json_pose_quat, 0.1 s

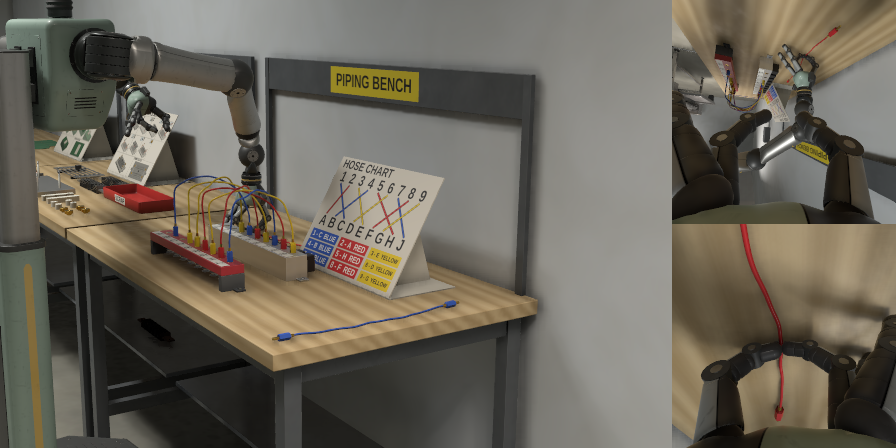R 575 -69 1, -2 1 -100, -99 11 2, 0, tips 0 -11 129, 23 102 129, 0 5 131, -23 98 133. L 439 218 296, 13 -78 -61, 99 17 0, 28, tips 0 24 145, 23 -103 129, 0 -22 146, -23 -102 129. Base. Camera -928 -2343 608, 61 76 -21, 78 -63 0
{"right": {"position": [0.575, -0.069, 0.001], "rotation": [0.006, 0.666, -0.746, -0.010], "gripper": 0.000, "thumb": [0.000, -0.011, 0.129], "index": [0.023, 0.102, 0.129], "middle": [0.000, 0.005, 0.131], "ring": [-0.023, 0.098, 0.133]}, "left": {"position": [0.439, 0.218, 0.296], "rotation": [0.337, 0.579, 0.687, -0.283], "gripper": 0.028, "thumb": [0.000, 0.024, 0.145], "index": [0.023, -0.103, 0.129], "middle": [0.000, -0.022, 0.146], "ring": [-0.023, -0.102, 0.129]}, "base": [0.000, 0.000, 0.000]}

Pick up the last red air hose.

{"right": {"position": [0.575, -0.069, 0.018], "rotation": [0.007, 0.666, -0.745, -0.010], "thumb": [0.000, -0.007, 0.127], "index": [0.023, 0.096, 0.134], "middle": [0.000, -0.002, 0.127], "ring": [-0.023, 0.093, 0.137]}, "left": {"position": [0.440, 0.218, 0.296]}}
